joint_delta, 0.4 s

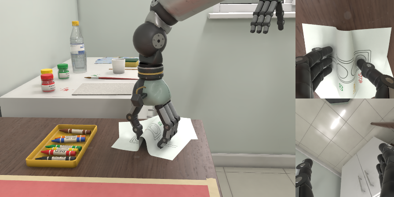R joints 133 -8 -122 69 -71 52 74, 557 51 1006, 0 0 -100, 0 100 0, 126, tips 0 -75 145, 23 74 147, 0 74 147, -23 74 147. L joints -60 128 21 62 -57 36 -58, 534 624 778, -1 -1 -100, 92 39 -1, 48, tips 0 33 145, 23 -32 147, 0 -33 147, -23 -33 147. Torso joints 586. Camera 13 1084 1088, 73 -62 -29, -65 -76 -1

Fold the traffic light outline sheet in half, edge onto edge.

R501502501502500499500500 L507502495499493506498484t500493500i500510500m500509500r500509500
